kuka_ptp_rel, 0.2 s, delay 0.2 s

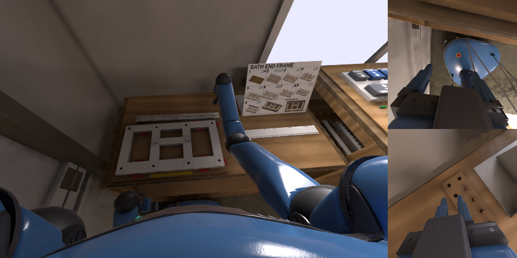R joints -3 41 69 -13 -81 24, 765 -234 887, 49 -20 -85, -39 -92 0, 26. L joints 3 -44 141 0 -97 -3, 174 220 744, 0 0 -100, 0 -100 0, 94. Torso joints 588. Base. Head -4 56. Camera 101 -5 1502, 56 -4 -83, -7 -100 0

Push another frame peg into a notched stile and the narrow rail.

R: PTP_REL {A1 1.09, A2 1.83, A3 -4.91, A4 -1.31, A5 2.00, A6 3.58}
L: PTP_REL {A1 0.05, A2 0.00, A3 -0.01, A4 0.01, A5 0.00, A6 -0.05}
